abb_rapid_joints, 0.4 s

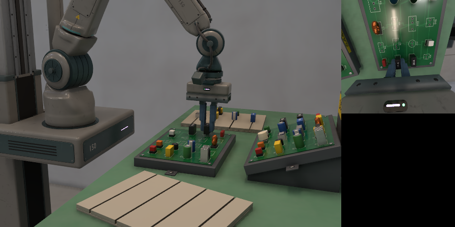R joints 8 22 14 122 -8 37 -79, 471 29 49, -1 1 -100, -100 0 1, 13. Torso joints 440. Camera 699 -937 327, -32 92 -24, 94 33 1
MoveAbsJ [8.3,22.1,14.0,121.8,-7.8,37.5,-78.8], vmax, fine, tool0;
g_MoveTo 12.7;
Set_torso [440.3];

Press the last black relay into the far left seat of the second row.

MoveAbsJ [8.0,23.1,13.7,122.0,-8.3,36.3,-78.5], vmax, fine, tool0;
g_MoveTo 0.3;
